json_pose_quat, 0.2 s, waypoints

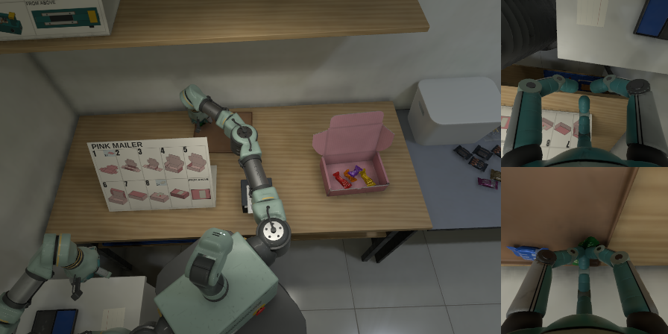R 708 -389 27, 23 -18 -96, 91 38 15, 0, tips 0 -8 143, 6 6 144, -4 2 142. L 340 253 161, 0 0 -100, -1 100 0, 21, tips 0 18 132, 16 -10 133, -16 -9 133. Base. Camera -172 3 1192, 41 -29 -86, -64 -77 -4
{"right": {"position": [0.708, -0.389, 0.027], "rotation": [0.146, 0.557, 0.818, -0.010], "gripper": 0.000, "thumb": [0.000, -0.008, 0.143], "index": [0.006, 0.006, 0.144], "middle": [-0.004, 0.002, 0.142]}, "left": {"position": [0.340, 0.253, 0.161], "rotation": [0.000, 0.003, -1.000, -0.001], "gripper": 0.021, "thumb": [0.000, 0.018, 0.132], "index": [0.016, -0.010, 0.133], "middle": [-0.016, -0.009, 0.133]}, "base": [0.000, 0.000, 0.000]}

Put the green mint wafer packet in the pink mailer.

{"right": {"position": [0.700, -0.389, 0.046], "thumb": [0.000, 0.000, 0.139], "index": [-0.006, -0.003, 0.135], "middle": [0.006, -0.004, 0.135]}, "left": {"position": [0.340, 0.252, 0.160], "gripper": 0.020, "thumb": [0.000, 0.017, 0.132], "middle": [-0.016, -0.009, 0.132]}}
